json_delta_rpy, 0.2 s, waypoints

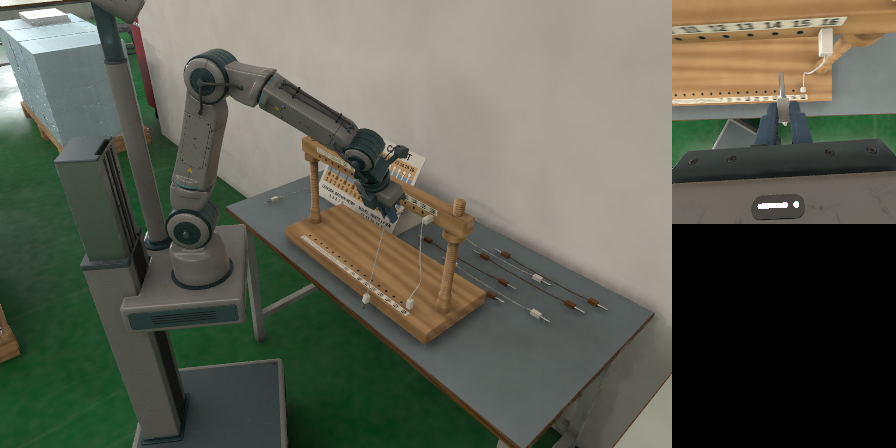R 542 -102 343, 35 24 -91, 57 -82 0, 13. Base. Camera 285 -1073 977, 11 83 -55, 99 -13 0

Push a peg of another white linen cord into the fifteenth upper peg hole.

{"arm": {"position": {"x": 22.5, "y": -7.6, "z": -7.1}, "rotation": {"roll": 0.0, "pitch": 0.1, "yaw": -1.7}, "grip": 0.00}, "base": {"forward": 0.1, "left": 0.0, "turn_left": 0.0}}
